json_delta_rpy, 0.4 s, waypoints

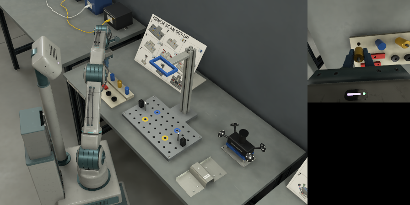R 250 587 89, 0 0 -100, 37 -93 0, 24. Base. Camera 4 -1141 1504, 21 68 -70, 96 -28 2

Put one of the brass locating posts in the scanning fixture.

{"arm": {"position": {"x": -6.4, "y": -94.5, "z": -1.6}, "grip": 0.13}}
